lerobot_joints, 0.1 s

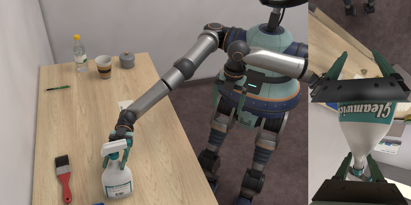R joints 90 -1 136 42 162 58 55, 783 -266 184, 92 39 0, -39 92 0, 46. L joints 112 5 -87 79 -69 99 -104, 410 -30 262, 0 0 -100, 0 100 0, 80. Torso joints 380. Camera 1237 153 969, -66 -39 -65, -51 86 0
{"right_j1.pos": 89.9, "right_j2.pos": -1.4, "right_j3.pos": 136.2, "right_j4.pos": 41.9, "right_j5.pos": 161.9, "right_j6.pos": 58.4, "right_j7.pos": 55.5, "right_grip.pos": 58, "left_j1.pos": 112.4, "left_j2.pos": 5.0, "left_j3.pos": -87.3, "left_j4.pos": 78.6, "left_j5.pos": -68.8, "left_j6.pos": 98.6, "left_j7.pos": -104.2, "left_grip.pos": 100, "t1.pos": 380.2}

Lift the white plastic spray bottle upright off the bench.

{"right_j1.pos": 89.7, "right_j2.pos": -1.2, "right_j3.pos": 136.1, "right_j4.pos": 41.4, "right_j5.pos": 161.8, "right_j6.pos": 58.2, "right_j7.pos": 55.7, "right_grip.pos": 8, "left_j1.pos": 112.4, "left_j2.pos": 5.0, "left_j3.pos": -87.3, "left_j4.pos": 78.5, "left_j5.pos": -68.8, "left_j6.pos": 98.6, "left_j7.pos": -104.2, "left_grip.pos": 100, "t1.pos": 380.2}
